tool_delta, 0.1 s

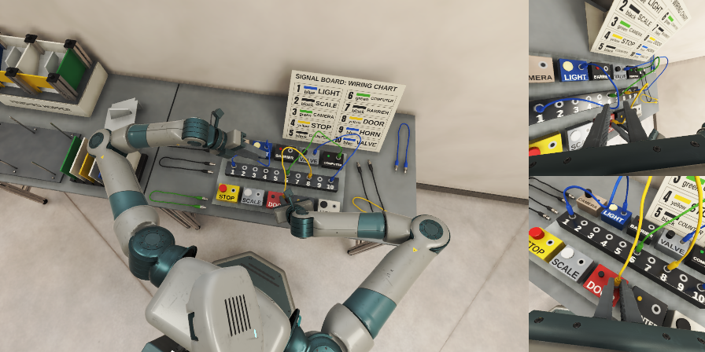R 76 1088 312, -14 83 54, 97 0 26, 12. L -21 950 431, 70 71 3, 71 -70 -6, 28. Base. Camera 1157, 0 94 35, 100 0 0

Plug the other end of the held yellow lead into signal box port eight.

R494499507500500500488 L488482481499498489500 B500500500
